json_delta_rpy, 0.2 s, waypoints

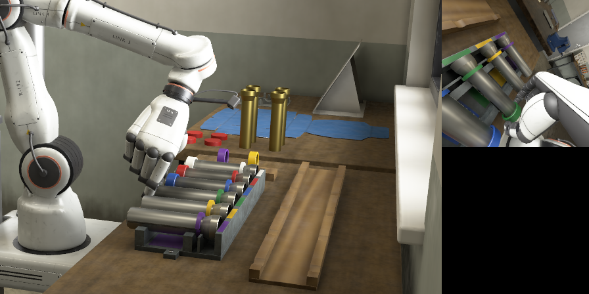R 302 -31 50, -31 17 -94, 1 -98 -19, 30, tips 22 31 177, 22 101 178, 9 64 89, -15 61 80, -31 59 73. Camera 750 -1450 495, -20 95 -23, 97 22 5

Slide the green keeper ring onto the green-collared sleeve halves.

{"arm": {"position": {"x": 3.5, "y": -1.0, "z": 1.4}, "grip": 0.11, "thumb": {"thumb_x": 0.8, "thumb_y": 12.5, "thumb_z": -2.8}, "index": {"index_x": 1.4, "index_y": -13.0, "index_z": -2.4}, "middle": {"middle_x": 0.0, "middle_y": 0.0, "middle_z": -0.1}, "ring": {"ring_x": -0.4, "ring_y": 0.6, "ring_z": -0.5}, "little": {"little_x": 0.8, "little_y": -0.3, "little_z": 0.6}}}
